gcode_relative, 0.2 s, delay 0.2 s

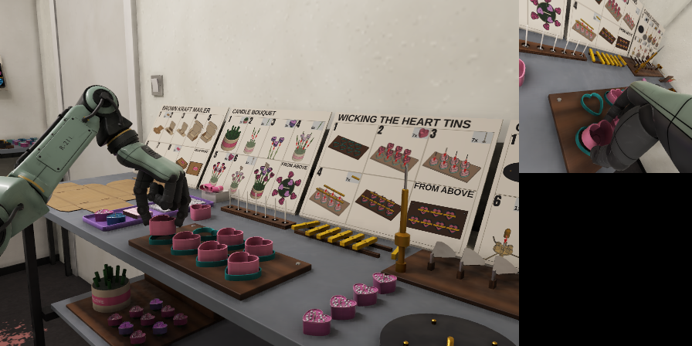R 459 53 63, 0 0 -100, 62 -78 0, 30, tips 19 22 149, 19 88 150, 8 54 76, -13 52 67. Base. Camera -26 -736 329, 68 71 -19, 72 -70 0

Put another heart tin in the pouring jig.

G91 G1 X1.9 Y-1.8 Z-3.6 A0.0 B0.0 C0.0 S15.3
